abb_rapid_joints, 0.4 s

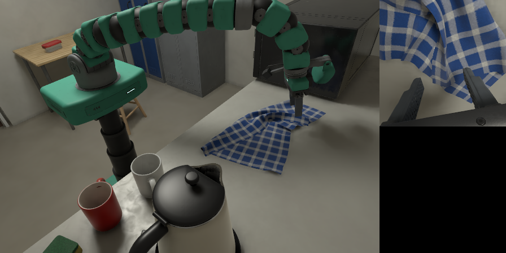R joints -8 26 -12 3 4 26 -8, 735 326 959, 13 7 -99, -61 79 -3, 60. Torso joints 396. Camera 974 -391 1438, -58 54 -61, 73 68 -10
MoveAbsJ [-7.7,25.9,-11.5,3.3,4.4,26.5,-7.5], vmax, fine, tool0;
g_MoveTo 59.6;
Set_torso [396.0];

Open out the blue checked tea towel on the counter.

MoveAbsJ [-9.6,26.5,-10.8,4.1,2.3,23.9,0.5], vmax, fine, tool0;
g_MoveTo 31.6;
